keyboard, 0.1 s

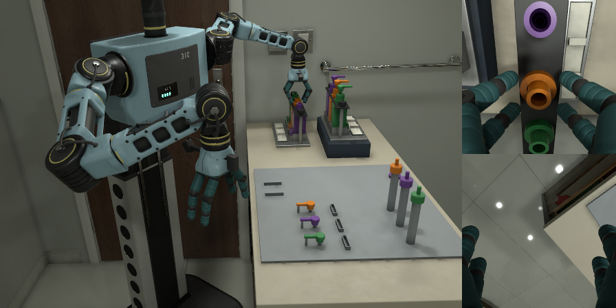R -46 472 765, 0 100 0, 64 0 77, 112, tips 19 -66 131, 19 66 131, -19 66 131, -19 -66 131. L 256 556 1703, 1 100 0, -100 1 1, 39, tips 19 27 131, 19 -28 131, -19 -27 131, -19 27 131. Base. Camera 720, -2 43 90, 100 4 0

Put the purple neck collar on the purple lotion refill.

L> d1 r11 s8
